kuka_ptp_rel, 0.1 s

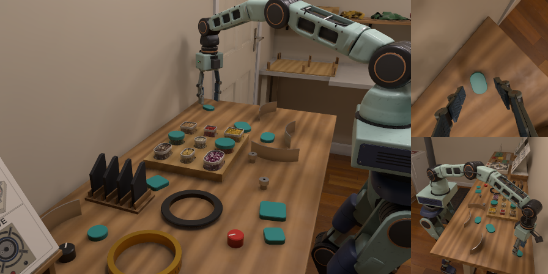R joints 22 68 -10 41 10 72 3, 649 -299 49, 0 0 -100, -54 -84 0, 67. Torso joints 406. Base. Camera 149 1008 496, 33 -85 -41, -93 -37 0

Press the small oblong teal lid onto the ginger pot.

PTP_REL {A1 0.05, A2 0.41, A3 0.02, A4 -0.67, A5 0.01, A6 0.46, A7 0.10}
